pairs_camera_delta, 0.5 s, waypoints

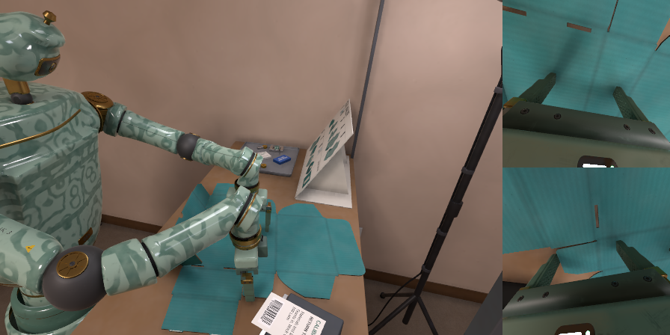R -2 257 674, 7 84 54, 2 -54 84, 106. L -12 174 838, 0 88 48, 99 5 -9, 108. Base. Camera 565, 0 -88 -47

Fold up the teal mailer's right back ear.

R: position x=+8 y=-43 z=-12 rotation rx=+15.8 ry=+8.5 rz=+0.3 grip=-6 | L: position x=-1 y=+12 z=+4 rotation rx=-0.3 ry=+0.3 rz=+0.2 grip=+1
